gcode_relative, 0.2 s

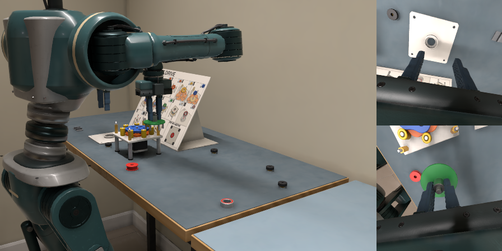R 337 -20 160, 0 -1 -100, 97 -25 0, 19. L 386 370 131, 0 1 -100, 17 98 1, 56. Base. Camera -480 -1050 455, 67 71 -24, 73 -69 0

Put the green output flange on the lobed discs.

T1 G91 G1 X2.5 Y40.2 Z0.7 A0.2 B-0.3 C-0.9 S11.3
